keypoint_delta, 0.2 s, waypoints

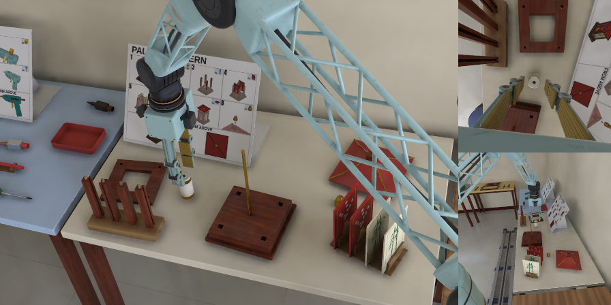R -248 1212 1196, 0 100 0, 34 0 94, 60. Base. Camera 1318, -7 70 72, 99 10 0

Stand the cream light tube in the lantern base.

R500516500500500500500500500 B500500500
